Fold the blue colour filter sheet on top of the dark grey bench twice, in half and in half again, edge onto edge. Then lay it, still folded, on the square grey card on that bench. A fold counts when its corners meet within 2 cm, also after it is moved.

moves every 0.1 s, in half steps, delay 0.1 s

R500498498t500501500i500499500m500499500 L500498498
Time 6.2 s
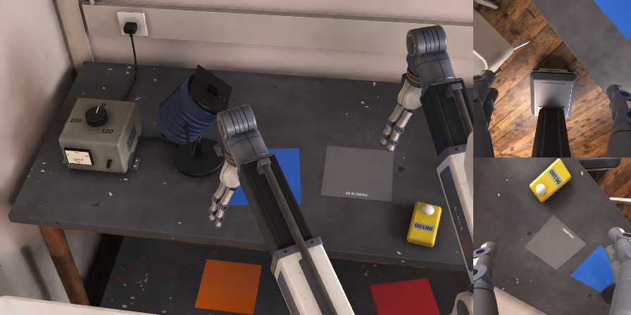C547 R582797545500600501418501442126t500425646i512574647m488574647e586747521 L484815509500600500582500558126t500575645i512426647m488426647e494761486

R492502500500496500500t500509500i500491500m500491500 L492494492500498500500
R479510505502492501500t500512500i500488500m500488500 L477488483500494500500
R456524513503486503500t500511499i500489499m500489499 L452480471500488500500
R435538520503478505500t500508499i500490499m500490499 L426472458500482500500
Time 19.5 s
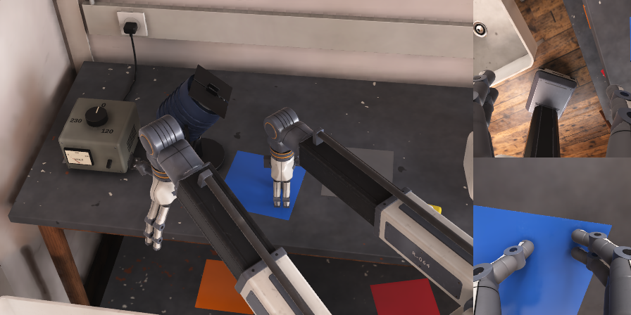C547 R508862554500600499491499400044t500469645i512531646m488531646e524801533 L450803489500600500562500578126t500575645i512426647m488426647e465750470

R493502446498492500500
R495502456498492500500
R496502468
R498502482t500501500
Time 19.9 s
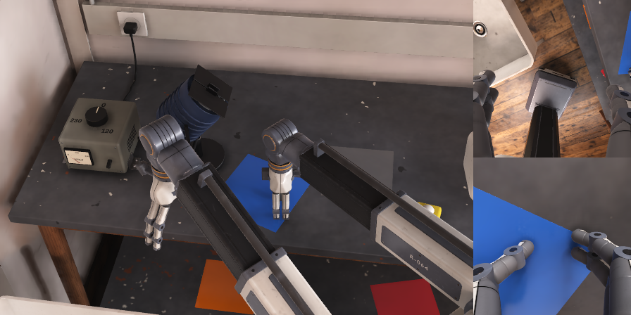C547 R507862545500600499495499400044t500469645i512531646m488531646e523801526 L450803489500600500562500578126t500575645i512426647m488426647e465750470

hold
hold
hold
R497494497
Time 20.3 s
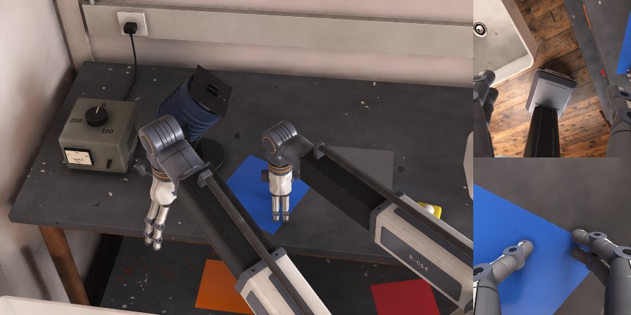C547 R507862545500600499495499400045t500469645i512531646m488531646e523800525 L450803489500600500562500578126t500575645i512426647m488426647e465750470

R496484501498506499500t500497500i500504500m500504500
R491474513500516500500t500487500i500513500m500513500
R485470524502526500500t500482500i500517500m500517500
R483476531502532500500m500513500
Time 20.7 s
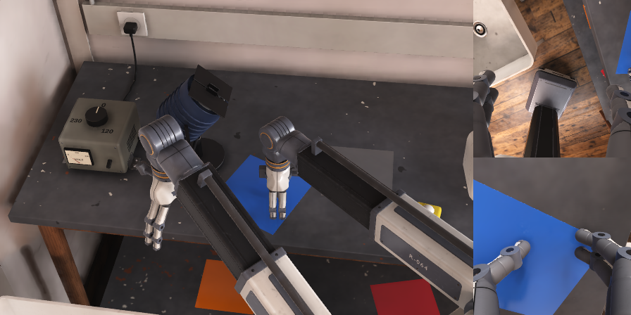C547 R505859547500600499485499401065t500458646i512541647m488541647e521797528 L450803489500600500562500578126t500575645i512426647m488426647e465750470

R481484531502532500500i500507500
R481490531504532499500
R481496531504532499500
R480506530504532499500
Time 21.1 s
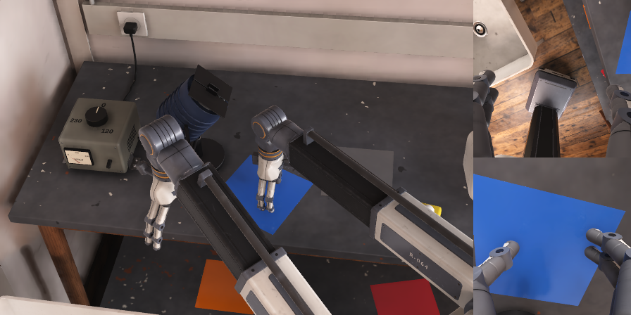C547 R501857554501600501463501407079t500451645i512548647m488548646e516796534 L450803489500600500562500578126t500575645i512426647m488426647e465750470

R484514527502530500500
R488522519502522500500
R495524512502512500500
R499520504
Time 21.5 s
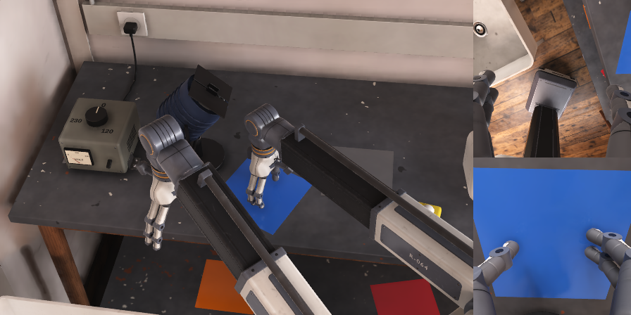C547 R498861559501600502449502414079t500451645i512548647m488548646e513800538 L450803489500600500562500578126t500575645i512426647m488426647e465750470

R502510500500502500500
R501504498
hold
hold
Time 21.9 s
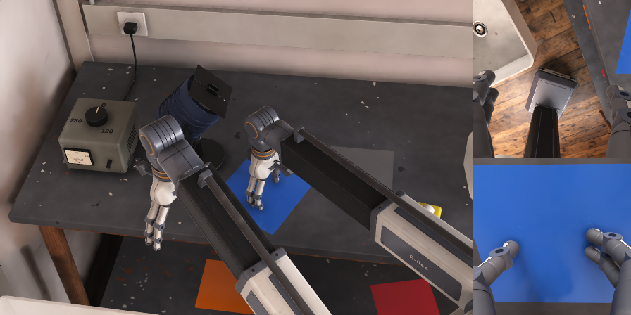C547 R498862559501600501448502415079t500451645i512548646m488548646e513801538 L450803489500600500562500578126t500575645i512426647m488426647e465750470

R501504496500496500500t500498500i500502501m500502501
R500504492497492503500i500503501m500503501
R498504484498486500500
R498504476500480500500m500503500
R496504466500474500500i500502500
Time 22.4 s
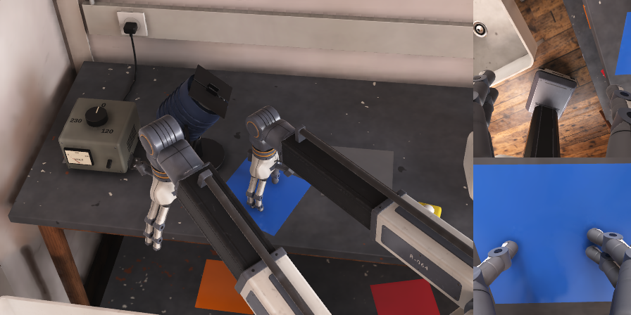C547 R497862557500600500453499411082t500450645i512549647m488549647e514801537 L450803489500600500562500578126t500575645i512426647m488426647e465750470

R497504462500472500500i500502500
R495504456502472500500m500499500
R493502454502474500500
R495502462500480498500
